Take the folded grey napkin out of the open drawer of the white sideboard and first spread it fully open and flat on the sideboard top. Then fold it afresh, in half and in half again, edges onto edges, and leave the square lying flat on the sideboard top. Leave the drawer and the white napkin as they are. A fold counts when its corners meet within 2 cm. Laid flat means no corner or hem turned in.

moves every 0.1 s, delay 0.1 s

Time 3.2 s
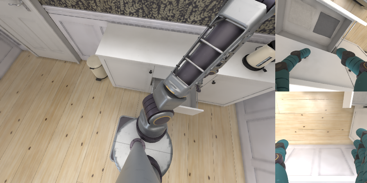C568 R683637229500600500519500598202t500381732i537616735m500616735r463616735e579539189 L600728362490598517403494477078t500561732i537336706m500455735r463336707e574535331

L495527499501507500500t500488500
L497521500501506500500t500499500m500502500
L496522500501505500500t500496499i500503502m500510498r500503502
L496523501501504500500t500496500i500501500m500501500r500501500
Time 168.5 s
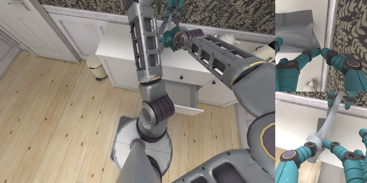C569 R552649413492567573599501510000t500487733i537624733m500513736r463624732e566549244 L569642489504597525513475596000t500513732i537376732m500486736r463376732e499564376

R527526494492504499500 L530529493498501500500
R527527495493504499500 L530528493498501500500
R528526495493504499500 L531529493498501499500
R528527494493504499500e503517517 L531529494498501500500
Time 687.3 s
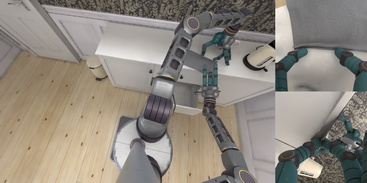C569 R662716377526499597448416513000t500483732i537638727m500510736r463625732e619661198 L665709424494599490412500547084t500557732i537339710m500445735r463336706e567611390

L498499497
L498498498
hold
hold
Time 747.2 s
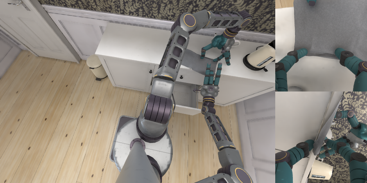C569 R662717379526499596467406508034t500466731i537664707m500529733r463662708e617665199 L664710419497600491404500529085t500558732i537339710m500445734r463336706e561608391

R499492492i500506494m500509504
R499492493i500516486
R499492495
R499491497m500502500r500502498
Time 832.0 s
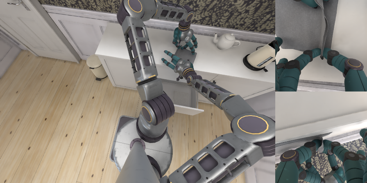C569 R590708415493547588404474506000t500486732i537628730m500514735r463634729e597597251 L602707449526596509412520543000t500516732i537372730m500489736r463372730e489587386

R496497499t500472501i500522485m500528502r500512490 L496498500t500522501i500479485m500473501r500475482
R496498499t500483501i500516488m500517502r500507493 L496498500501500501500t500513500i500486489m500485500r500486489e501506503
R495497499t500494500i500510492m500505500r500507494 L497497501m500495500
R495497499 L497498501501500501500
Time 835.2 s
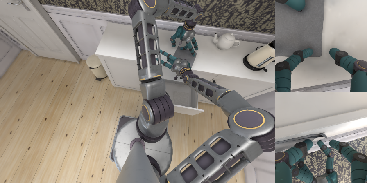C569 R584707415493547588404474506050t500459732i537664707m500538734r463664707e592592254 L596708451502599513411496545050t500541732i537336707m500462734r463336707e503581387

hold
L498499499
L499499499
L499499500
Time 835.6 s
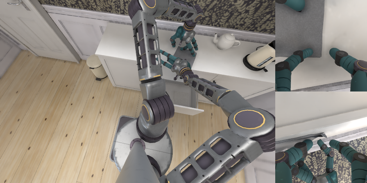C569 R584707415493547588404474506050t500459732i537664707m500538734r463664707e592592254 L596708451502599513411496545050t500541732i537336707m500462734r463336707e503581387

L499499500
L498499499
L499500499
hold
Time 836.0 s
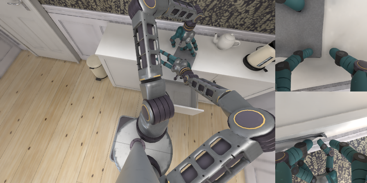C569 R584707415493547588404474506050t500459732i537664707m500538734r463664707e592592254 L596709451502599513411496545050t500541732i537336707m500462734r463336707e503581387

L499499499
L498499499
L498499499
L499499499
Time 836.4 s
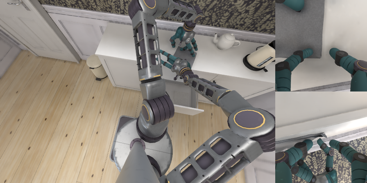C569 R584707415493547588404474506050t500459732i537664707m500538734r463664707e592592254 L596710451502599513411496545050t500541732i537336707m500462734r463336707e503582387

L499499499
hold
L499498499
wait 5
R496498499
R494498499 L498499499
R491498499
R489498499 Lm500499501
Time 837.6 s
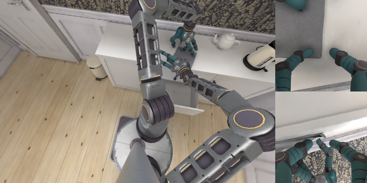C569 R583707415493547588404474506050t500459732i537664707m500538734r463664707e591592255 L596710451502599513411496545050t500541732i537336707m500463734r463336707e503582387

R488498499
R488498499
R487498497
R488498496
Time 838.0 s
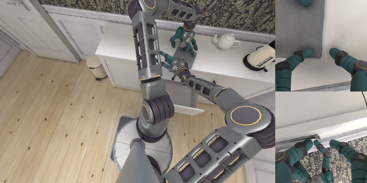C569 R579707415493546588404473506050t500459732i537664707m500538734r463664707e588589257 L596710451503599513411496545050t500541732i537336707m500463735r463336707e503582387

R489499495
R488499494
R489499494
R489499494
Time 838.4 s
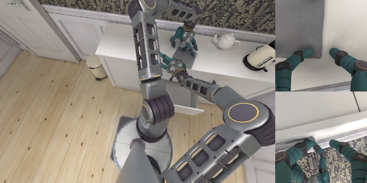C569 R574707413493546588404474506050t500459732i537664707m500538734r463664707e585586259 L596710451503599513411496545050t500541732i537336707m500463735r463336707e503582387

R490500495
R492499496
R494499497
R496499498
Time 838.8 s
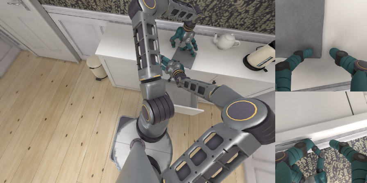C569 R571707411493546588404474506050t500459732i537664707m500538734r463664707e583584260 L596710451503599513411496545050t500541732i537336707m500462735r463336707e503582387

hold
hold
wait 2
R498499499 Lm500498500
hold
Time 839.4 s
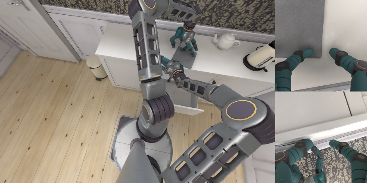C569 R570707411493547588404474506050t500459732i537664707m500538734r463664707e582583260 L596710451503599513411496545050t500541732i537336707m500462735r463336707e503582387

R499500499
hold
hold
R499499499
hold
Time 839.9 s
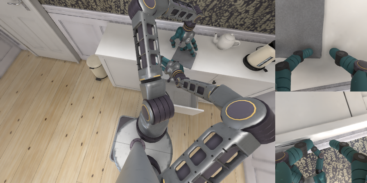C569 R570708411493546588404474506050t500460732i537664707m500538734r463664707e583584260 L596710451503599513411496545050t500541732i537336707m500462734r463336707e503582387

R499500499
hold
R499498499 L499498499m500499501
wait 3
Rt500499500
hold
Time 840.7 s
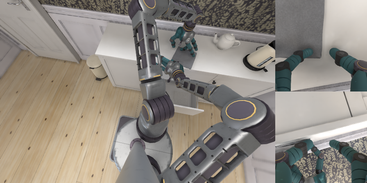C569 R570708411493547588404474506050t500460732i537664707m500538734r463664707e583584260 L596710451502599513411496545050t500541732i537336707m500462735r463336707e503582387

hold
R498499500
Lm500499500
R499497499
R499495499
R498490498
R496486496
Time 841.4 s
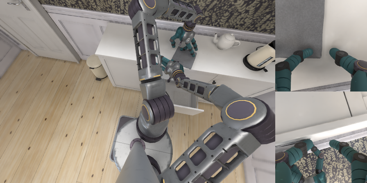C569 R570708411493547588404474506050t500459732i537664707m500538734r463664707e582583260 L596710451502599513411496545050t500541732i537336707m500462734r463336707e503582387

R492485491
R488486487
R485488484
R484490484
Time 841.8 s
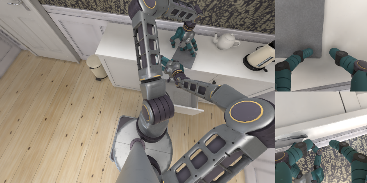C569 R567702408493547588404474507050t500459732i537664707m500538734r463664707e580577258 L596710451502599513411496545050t500541732i537336707m500462734r463336707e503582387

R485494485
R489496489
R494498494
R498498498
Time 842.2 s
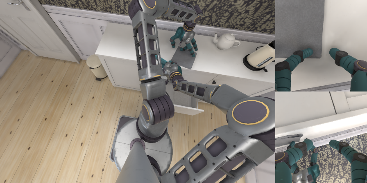C569 R562700402493546588404474507050t500459732i537664707m500538734r463664707e577571257 L596710451502599513411496545050t500541732i537336707m500462734r463336707e504582387

hold
hold
L499498500
L499499501
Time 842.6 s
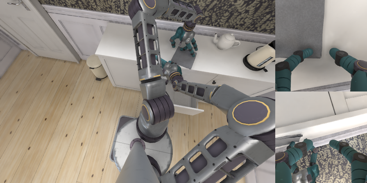C569 R561700401493547588404474506050t500459732i537664707m500538734r463664707e577571256 L596710451502599513411496545050t500541732i537336707m500462734r463336707e503582387

L500499501
L500498502m500500501
L500498502
L501499502
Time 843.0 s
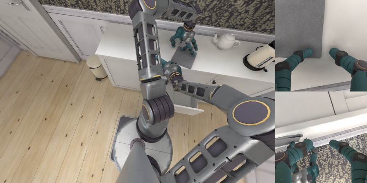C569 R561700401493547588404474506050t500459732i537664707m500538734r463664707e577571256 L596710452502599513411496545050t500541732i537336707m500462735r463336707e504582388

L501499501
hold
L499499500
hold
Lm500498500
hold
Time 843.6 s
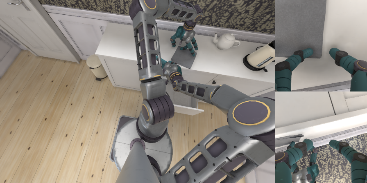C569 R561700401493547588404474506050t500459732i537664707m500538734r463664707e577571256 L597710453502599513411496545050t500541732i537336707m500463735r463336707e504583388

L499498500t500502500m500496500
L499495499t500508500m500489500
L500492499t500513500m500482500
L503488499500500500500t500517500m500481500
L506487499499500500500t500513500m500489500
L510490499
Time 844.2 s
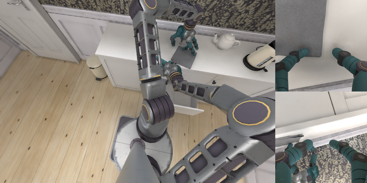C569 R561700401493547588404474506050t500459732i537664707m500538734r463664707e577571256 L598707453503599513411496545077t500552732i537336707m500446735r463336707e505582387

L514494498498500499500t500504500
L516496498498500499500
L515495499498500500500
L514495498498500500500
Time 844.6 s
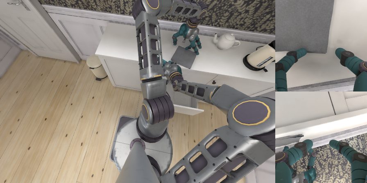C569 R561700401493547588404474506050t500459732i537664707m500538734r463664707e577571256 L603705452503599510411498545089t500560732i537336707m500442735r463336707e509583389

L515496497
L515496498499500499500
L515495498498500499500
L514495499
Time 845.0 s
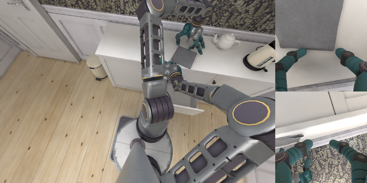C569 R561700401493547588404474506050t500459732i537664707m500538734r463664707e577571256 L610704452503600507411500545090t500560732i537336707m500442735r463336707e514586391

L515496498499500499500
L515496498499500499500
L514496498498500499500
L512496498
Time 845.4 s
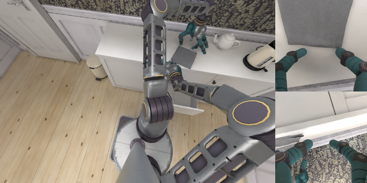C569 R561700401493547588404474506050t500459732i537664707m500538734r463664707e577571256 L617703451504600504411502545090t500560732i537336707m500442735r463336707e519589392

L510496498
L507496499500500499500
L504496499
hold
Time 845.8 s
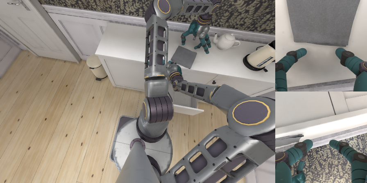C569 R561700401493547588404474506050t500459732i537664707m500538734r463664707e577571256 L622702451505600503411503545090t500560732i537336707m500442735r463336707e523591393

hold
L499498499500500500500
hold
hold
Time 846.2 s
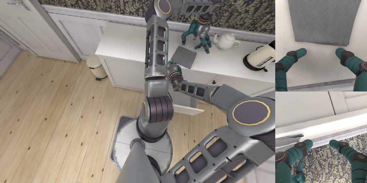C569 R561700401493547588404474506050t500459732i537664707m500538734r463664707e577571256 L623702451505600502411503545090t500560732i537336707m500442735r463336707e524591393

L499498498500502500500t500497500m500503500
L499499495500504500500t500492500m500509500
L500500493500507501500t500488500m500512500
L501500491500508501500t500499500m500501500
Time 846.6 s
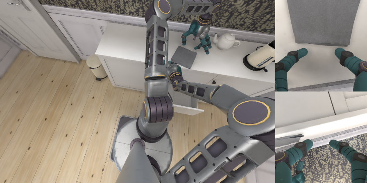C569 R561700401493547588404474506050t500459732i537664707m500538734r463664707e577571256 L623703450504600502413503549080t500556732i537336707m500447735r463336707e524592393

L502500490500509501500t500493499i500502502m500509498r500504503
L501501490500510501500t500498500i500500499m500503500r500499500
L500501491500510501500t500495500i500500499m500505500
L500501492500509501500t500496500i500500499m500504500r500499499
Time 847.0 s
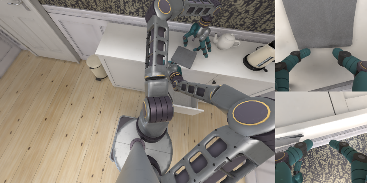C569 R561700401493547588404474506050t500459732i537664707m500538734r463664707e577571256 L624704446503600501421501561067t500550732i537338709m500454734r463337708e524592393

L500503494t500489498i500501500m500516496r500508507
L500506495500502500500t500498500i500494494m500503500r500499500
L500506496t500501500i500489490m500496501
L500504497t500504501
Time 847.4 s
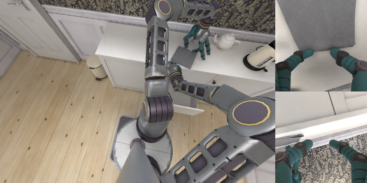C569 R561700401493547588404474506050t500459732i537664707m500538734r463664707e577571256 L624706444502600501425501566053t500544731i537345715m500463733r463339709e524593393

L500502498i500490491
Li500494495
L499499499
Li500499499
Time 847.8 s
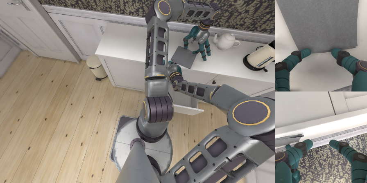C569 R561700401493547588404474506050t500459732i537664707m500538734r463664707e577571256 L624708444502600501425501566062t500547732i537336707m500456734r463336707e525594394

hold
hold
L500497501
L500498502
L500499501
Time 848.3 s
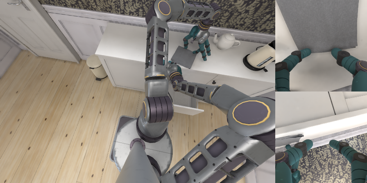C569 R561700401493547588404474506050t500459732i537664707m500538734r463664707e577571256 L625708444502600501425501566062t500547732i537335706m500456734r463336707e525594394

L499501500
L499500500
hold
L499498499
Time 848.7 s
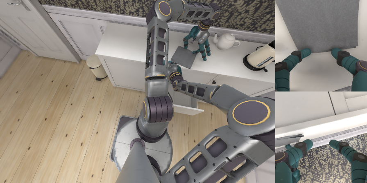C569 R561700401493547588404474506050t500459732i537664707m500538734r463664707e577571256 L625709445502600501425501566062t500547732i537335706m500456734r463336707e525595394

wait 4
L499499499
hold
L499500499
hold
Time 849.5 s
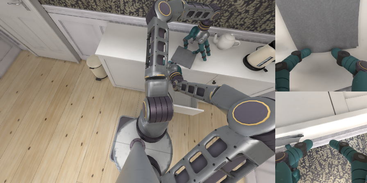C569 R561700401493547588404474506050t500459732i537664707m500538734r463664707e577571256 L625709444502600501425501566062t500547732i537335706m500456734r463336707e525595394

L499499500
L499499500
L498500499
hold
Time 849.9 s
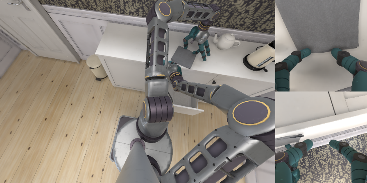C569 R561700401493547588404474506050t500459732i537664707m500538734r463664707e577571256 L625710445502600501425501566062t500547732i537335706m500456734r463336707e526596394

L499498499
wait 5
L498499499m500499501
hold
hold
hold
hold
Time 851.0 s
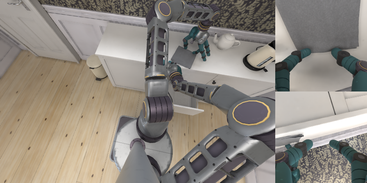C569 R561700401493547588404474506050t500459732i537664707m500538734r463664707e577571256 L625710445502600501425501566062t500547732i537335706m500456735r463336707e525596394

L499500499t500506500m500493500
L500500499500499500500t500507500m500492500
L501500498500498500500t500508500m500492500
L501500498m500494500
L501500498500499500500t500505501
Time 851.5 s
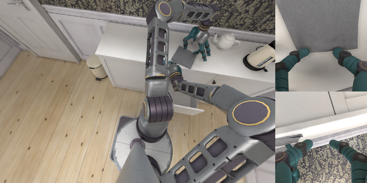C569 R561700401493547588404474506050t500459732i537664707m500538734r463664707e577571256 L626710444502600501424501565073t500552731i537335706m500450734r463336707e526596394

L500499499500499500500t500502500m500498500
Lt500497500i500503502m500505500r500503503
L499500499t500493499i500507506m500512498r500509508
Lt500489498i500510508m500517497r500510508
